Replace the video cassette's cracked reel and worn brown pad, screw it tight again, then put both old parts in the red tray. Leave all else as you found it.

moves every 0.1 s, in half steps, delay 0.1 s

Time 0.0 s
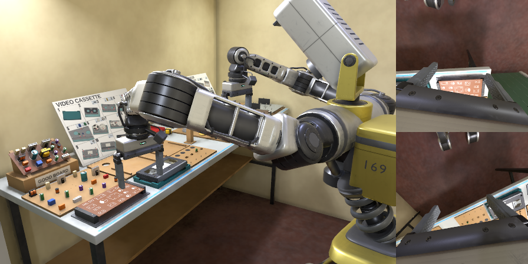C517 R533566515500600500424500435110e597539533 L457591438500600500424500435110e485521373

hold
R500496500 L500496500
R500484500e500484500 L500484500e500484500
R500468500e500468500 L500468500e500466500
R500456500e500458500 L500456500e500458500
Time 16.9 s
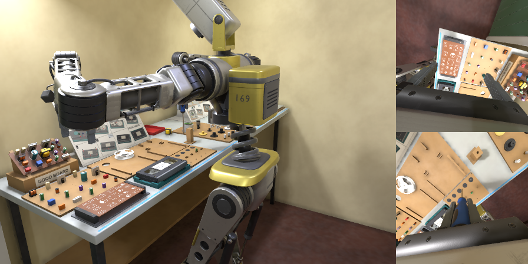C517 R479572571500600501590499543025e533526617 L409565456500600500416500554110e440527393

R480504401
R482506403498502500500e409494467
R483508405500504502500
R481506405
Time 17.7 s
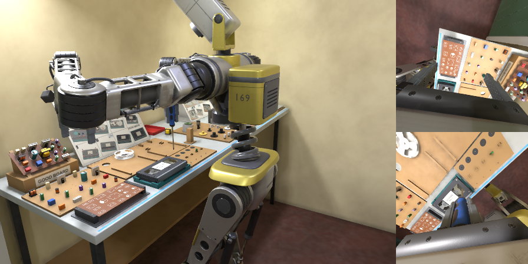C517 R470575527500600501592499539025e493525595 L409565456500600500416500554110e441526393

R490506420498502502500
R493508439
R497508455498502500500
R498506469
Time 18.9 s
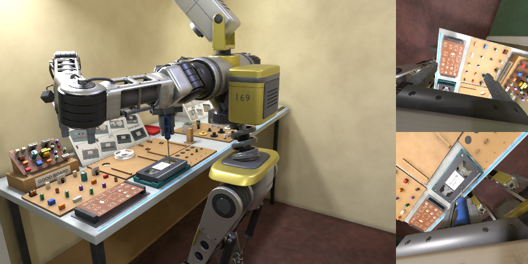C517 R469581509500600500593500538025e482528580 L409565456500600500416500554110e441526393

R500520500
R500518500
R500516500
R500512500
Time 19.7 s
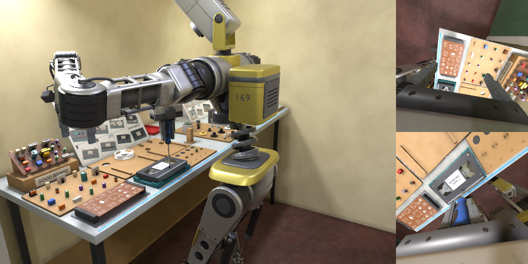C517 R469585509500600500580499560025e482530580 L409565456500600500416500554110e441526393

R500512500498382500500
R500512502498382502500
R500514502498382502500
R498512500498382500500
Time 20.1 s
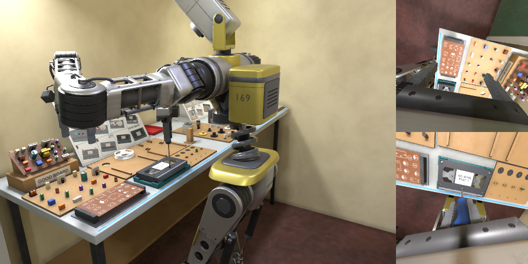C517 R469585510500600501503499600025e482528580 L409565456500600500416500554110e441526393

R498512500498382500500
R500512500498382500500
R500512500498382500500
R500512500498382500500
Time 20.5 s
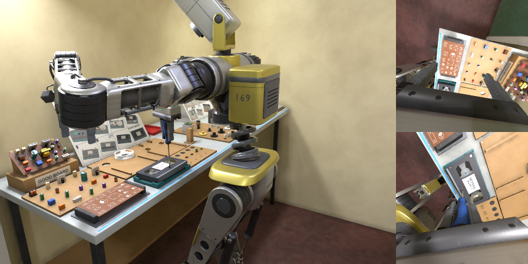C517 R469585510500600501417500556025e482526580 L409565456500600500416500554110e441526393

R500512500498382500500
R500512500498380500500
R500512500498380498500
R500512500498382498500
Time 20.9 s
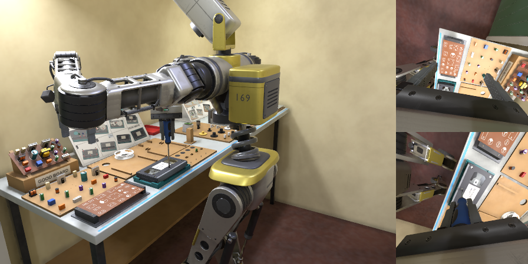C517 R469585510500600501405500470025e482525580 L409565456500600500416500554110e441526393

R500512500498382500500
R498512500498382500500
R498512500500382500500
R498512498500382500500
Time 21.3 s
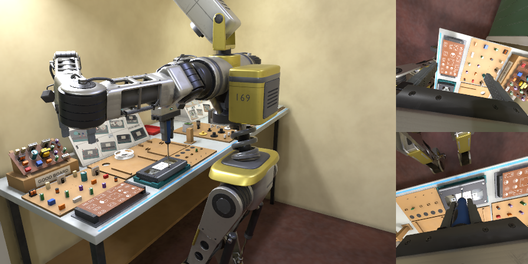C517 R469585510500600500464500407025e482525580 L409565456500600500416500554110e441526393

R498512500500382500500
R498512500498382500500
R498512500498382500500
R498512498498382502500
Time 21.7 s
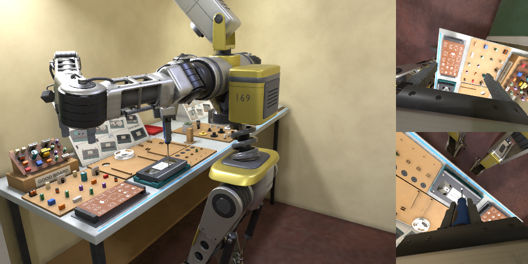C517 R469585510501600501550500414025e482524580 L409565456500600500416500554110e441526393

R500512498498390502500
R500512500500430500500
hold
hold
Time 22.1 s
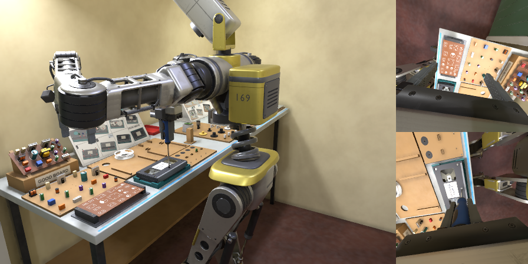C517 R469585509500600501587500451025e482524580 L409565456500600500416500554110e441526393

hold
R500502500
R502494500498508500500
R502492500498548500500
R500494500500592500500
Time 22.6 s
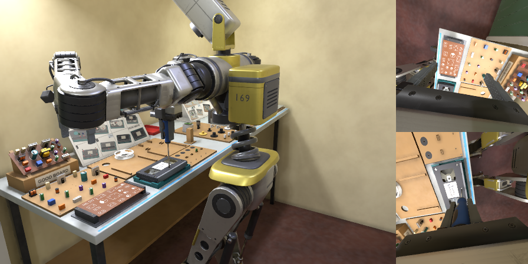C517 R469584509500600500578499437025e482523580 L409565456500600500416500554110e441526393

R500498500502612500500
R500500502500616500500
R500500502500616500500
R500500502500616500500
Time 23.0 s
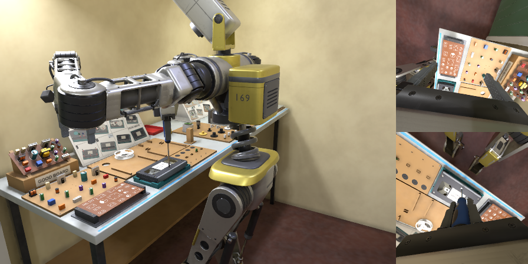C517 R469584510500600500502500400025e482523580 L409565456500600500416500554110e441526393

R500500500500618500500
R500500500500618500500
R500500502500616500500
R500500502500616500500
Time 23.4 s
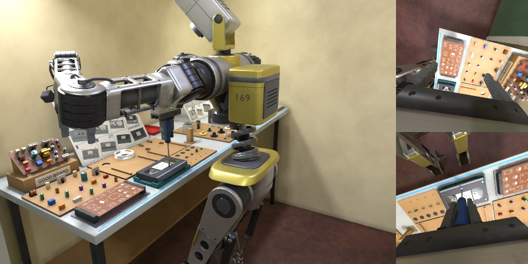C517 R469584510500600500423500436025e482523580 L409565456500600500416500554110e441526393

R502500500500616500500
R502500500500616500500
R500500500500616500500
R500500500500618500500
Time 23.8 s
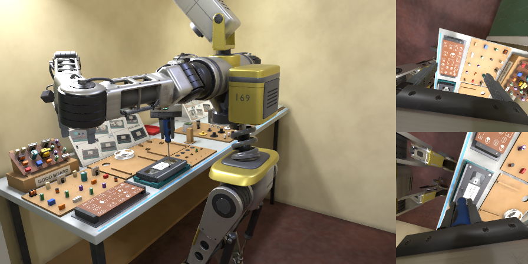C517 R469584510500600500402500520025e483524581 L409565456500600500416500554110e441526393

R500500500500618500500
R500500500500616500500e500494500
R500500500502616500500
R500500500502616500500
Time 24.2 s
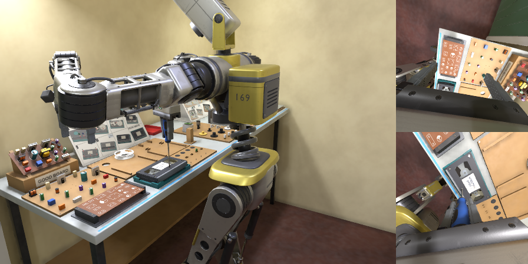C517 R469584510500600500455500589025e482523580 L409565456500600500416500554110e441526393

R500502498500616500500
R500500498500616500500
R500500500500618500500
R498500500500618500500
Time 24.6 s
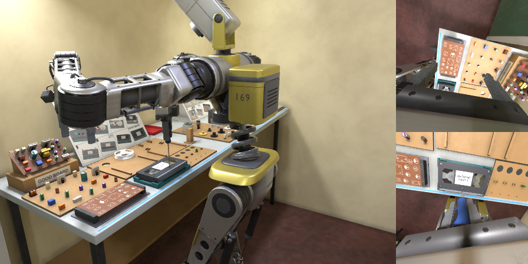C517 R469584510500600500541500591025e482523580 L409565456500600500416500554110e441526393

R500500500500616500500
R500502500500608500500
R500508500500566500500
R500514500500514500500
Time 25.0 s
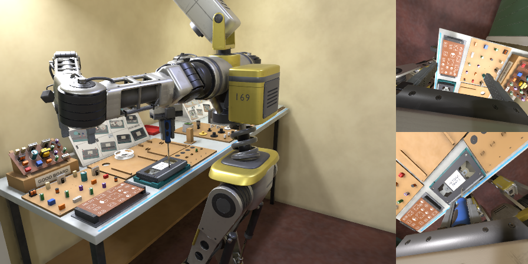C517 R469585510500600500591500540025e482524580 L409565456500600500416500554110e441526393

R500510500500454500500
R500510500500406500500
R500510500500386500500
R500510500500382500500
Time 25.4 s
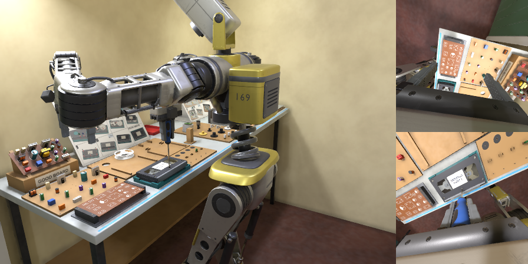C517 R469585510500600500556500583025e482524580 L409565456500600500416500554110e441526393

R500510502500380500500
R500508502498380500500
R500508502498380500500
R500508500500380500500
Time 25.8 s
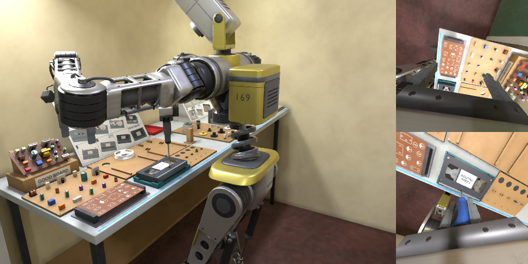C517 R469585510501600500469500595025e482523580 L409565456500600500416500554110e441526393

R500510500500380500500
R500510500498380500500
R500510502498382500500
R500510500498382500500
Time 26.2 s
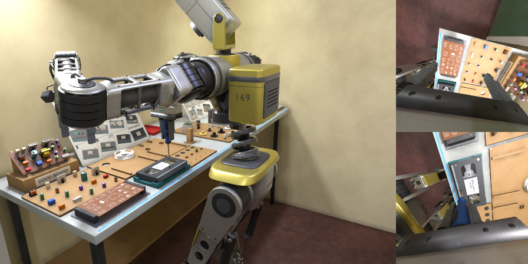C517 R469585510500600500407500536025e482523580 L409565456500600500416500554110e441526393

R500510500498380500500
R500510500498380500500
R500510500498380500500
R500510500500380500500
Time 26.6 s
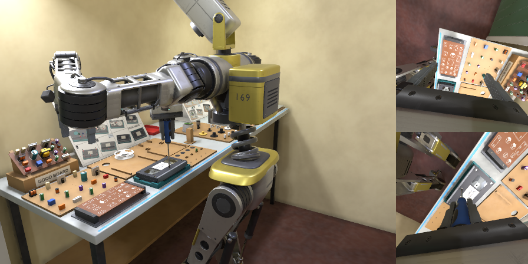C517 R469585510500600500414500449025e482523580 L409565456500600500416500554110e441526393

R500510500500380500500
R500510500498380500500
R500510500498382498500
R500510498500382500500
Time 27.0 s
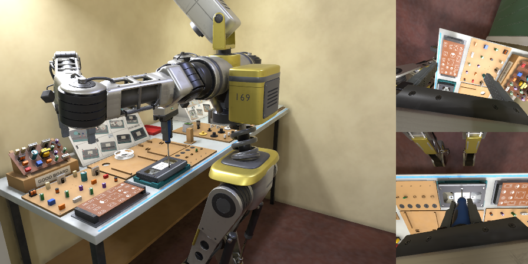C517 R468585510500600500486500401025e482523580 L409565456500600500416500554110e441526393

R502510498500380500500
R500510500500380500500
R500510500500380498500
R500510500500388498500
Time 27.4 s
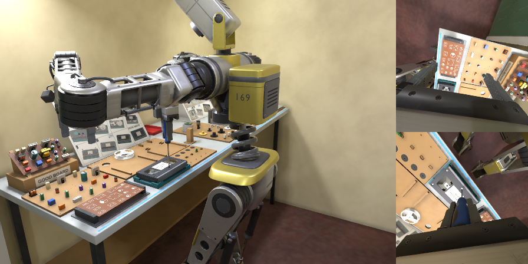C517 R468585510500600500569500427025e482522580 L409565456500600500416500554110e441526393

R502510500500430500500
hold
R500510500500494500500
hold
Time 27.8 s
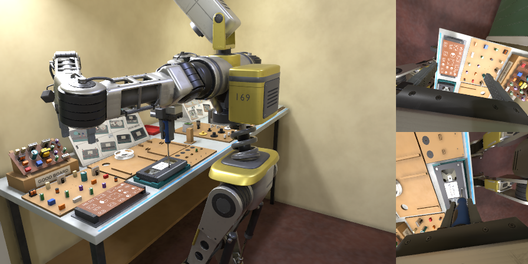C517 R469585510500600501587500451025e482522580 L409565456500600500416500554110e441526393

hold
R502502502
R502494502498506500500
R500494502500548500500
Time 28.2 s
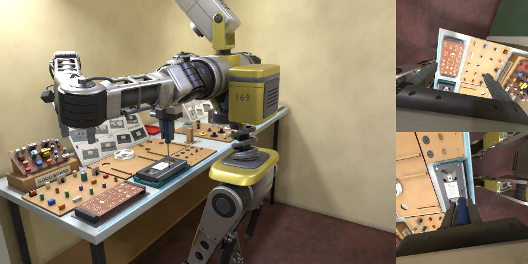C517 R469584510500600500586500450025e482522580 L409565456500600500416500554110e441526393

R500496500500594500500
R500498500500612500500
R500498500500616500500
R500500500500618500500
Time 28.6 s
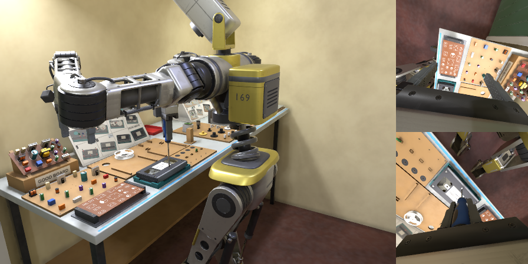C517 R469584510500600500525500403025e482522580 L409565456500600500416500554110e441526393

R500500500500616500500e500490498
R500500500500616500500
R500500500500616500500
R500500500500616500500
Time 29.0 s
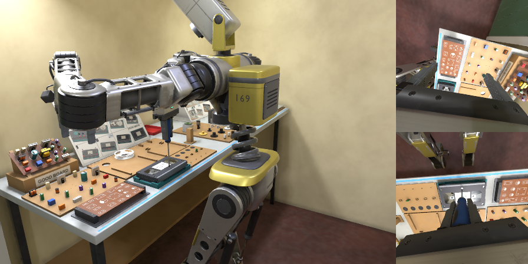C517 R469584510500600500449500414025e482520580 L409565456500600500416500554110e441527393

R500500500500618500500
R500500500500618500500
R500500500500616500500
R500500500500616500500
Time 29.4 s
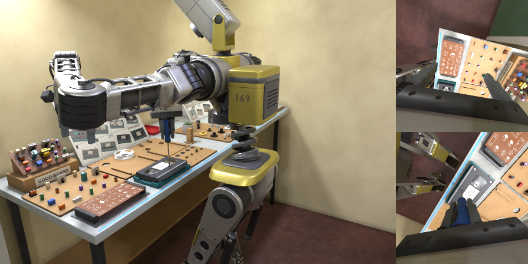C517 R469584510500600500400500497025e483520580 L409565456500600500416500554110e440527393

R500500500500616500500
R500500500502616500500
R500500500502616500500
R500500500500616500500
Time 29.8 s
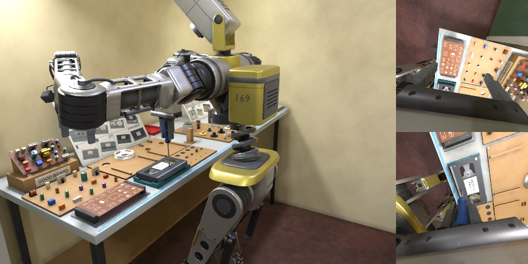C517 R469584510500600500435500576025e482519580 L409565456500600500416500554110e440527393

R500500500500618500500
R500500500500618500500
R500500500500616500500
R500500500502616500500
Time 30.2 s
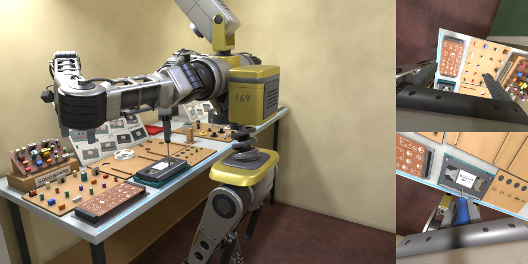C517 R469584510500600500519500598025e483519580 L409565456500600500416500554110e441527393

R500500500502616500500
R500500500500616500500
R500502500500608500500
R500508500500568500500
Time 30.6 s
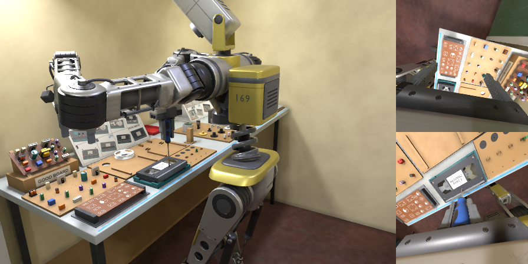C517 R469584510500600500587500549025e482518580 L409565456500600500416500554110e441527393

R500512500500516500500
R500510500500454500500
R500510500500404500500
R500510500500384500500
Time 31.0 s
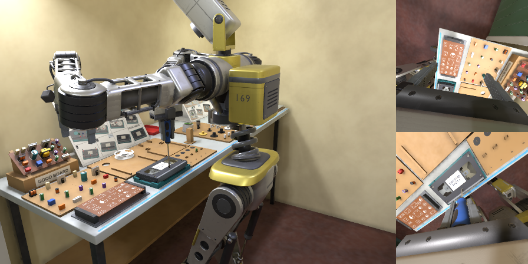C517 R469585510500600500572500570025e482518580 L409565456500600500416500554110e441527393

R500508500500382500500
R500508500500382500500e500504502
R500510502498380500500e502502504
R500510502498380500500
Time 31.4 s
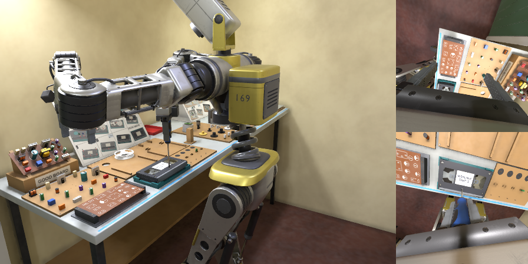C517 R469585510500600500502500600025e482519580 L409565456500600500416500554110e441527393

R500510500500380500500
R500510500500380500500
R500510500500382500500
R500510502498382500500
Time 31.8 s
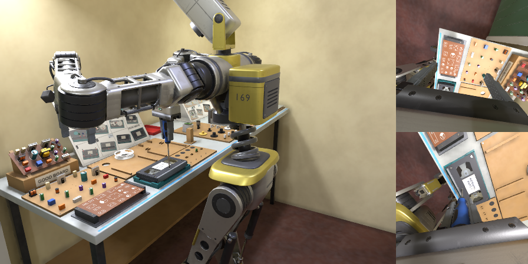C517 R469585510500600500417500555025e482519580 L409565456500600500416500554110e441526393

R500510502498380500500
R500510502500380500500
R500510500500380502500
R500510500500380500500
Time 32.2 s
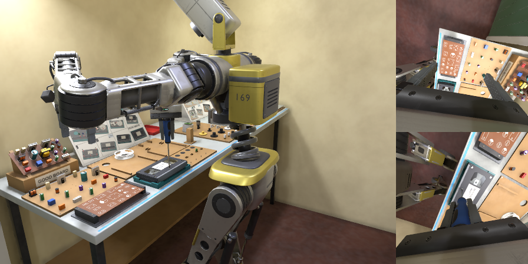C517 R469584510500600500405500469025e482520580 L409565456500600500416500554110e441526393

R500510500500380500500
R500510500500382500500
R500510500498382500500
R500510502498380500500
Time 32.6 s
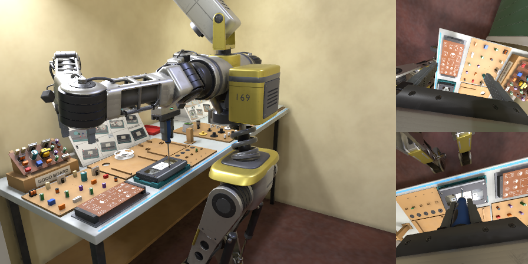C517 R469584510500600500465501406025e482520580 L409565456500600500416500554110e441526393

R500510500498380500500
R500510500500380500500
R500510500500380500500
R500510500500380500500
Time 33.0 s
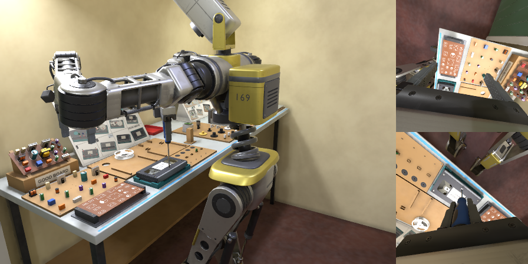C517 R469584510500600500552500414025e482521580 L409565456500600500416500554110e441526393

R500510500498390500500
R500510500500430500500
R500510500500474500500
hold
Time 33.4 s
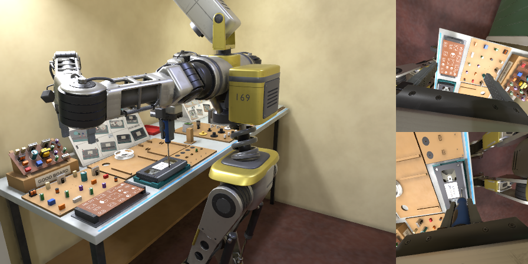C517 R469584510500600501588500452025e482521580 L409565456500600500416500554110e441526393

hold
R500502500
R500496500500506500500
R500494500500548500500
R500496500500594500500
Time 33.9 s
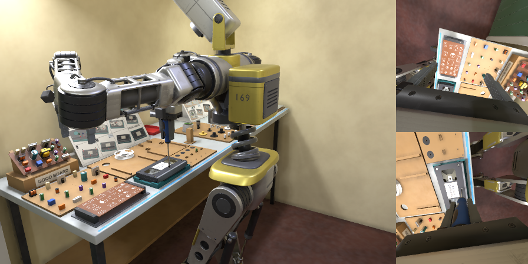C517 R469584510500600501584500446025e482520580 L409565456500600500416500554110e441526393

R500498500500612500500e502488502
R500498500500616500500
R502498500500616500500
R502500500500616500500
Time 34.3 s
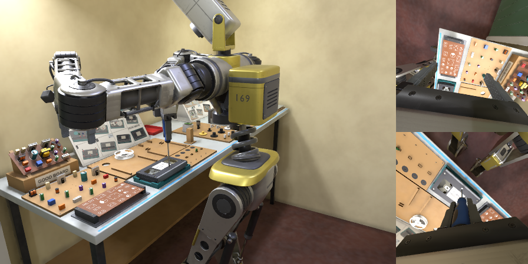C517 R469583510501600500514500401025e482519580 L409565456500600500416500554110e441527393

R500500500500616500500
R498500500500618500500
R500500500500618500500
R502500500500616500500
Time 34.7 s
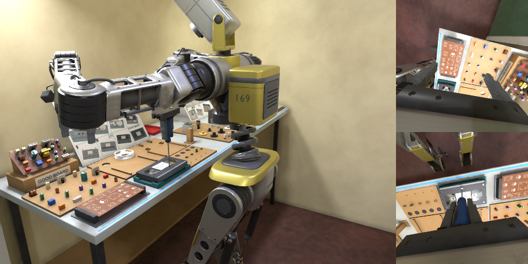C517 R469584510501600500431500427025e483518580 L409565456500600500416500554110e441527393

R500500500500616500500
R500500500502616500500
R500500500502616500500
R500500500500616500500
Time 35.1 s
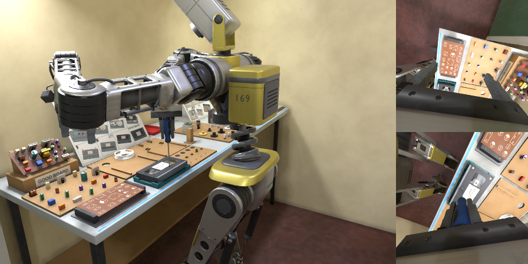C517 R469584510500600500400500508025e483517580 L409565456500600500416500554110e441527393

R500500500500618500500
R500500500500618500500
R500500500500616500500
R502500502502616500500e500484496
